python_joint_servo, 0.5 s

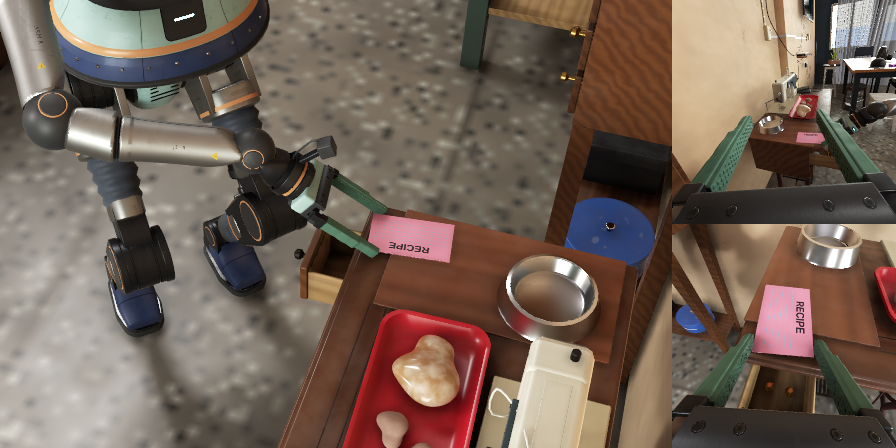R joints 72 12 -91 75 54 -29 -155, 579 120 133, 50 65 -58, 80 -61 1, 76. L joints -27 43 79 128 -66 66 -25, 334 409 433, 90 -43 -7, -43 -90 0, 80. Torso joints 230. Camera 1527 -470 1404, -58 32 -75, 46 89 2
right.servo_j([1.259, 0.206, -1.587, 1.308, 0.936, -0.504, -2.708])
right.gripper.move(0.076)
left.servo_j([-0.470, 0.756, 1.372, 2.236, -1.145, 1.152, -0.429])
left.gripper.move(0.080)
torso.move(0.230)

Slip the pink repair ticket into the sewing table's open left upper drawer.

right.servo_j([1.274, 0.250, -1.563, 1.400, 0.889, -0.562, -2.641])
right.gripper.move(0.072)
